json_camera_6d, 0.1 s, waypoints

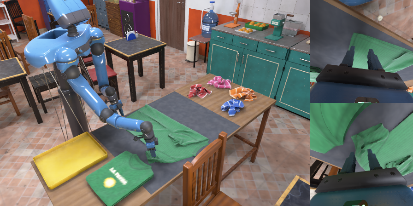R -8 318 1500, 19 78 59, -4 -59 80, 38. L -276 105 1858, 27 86 43, 57 -51 65, 40. Base. Camera 1981, -3 -83 -56
{"right": {"position": [-0.008, 0.318, 1.500], "rotation": [-0.982, 0.174, 0.078, -0.042, -0.595, 0.803], "gripper": 0.038}, "left": {"position": [-0.276, 0.105, 1.858], "rotation": [-0.776, -0.067, 0.627, 0.568, -0.508, 0.648], "gripper": 0.040}, "base": [0.000, 0.000, 0.000]}

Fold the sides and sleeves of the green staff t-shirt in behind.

{"right": {"position": [0.001, 0.331, 1.486], "rotation": [-0.985, 0.137, 0.108, 0.005, -0.597, 0.802], "gripper": 0.038}, "left": {"position": [-0.301, 0.116, 1.853], "rotation": [-0.684, -0.155, 0.713, 0.691, -0.454, 0.563], "gripper": 0.040}, "base": [0.000, -0.001, 0.001]}
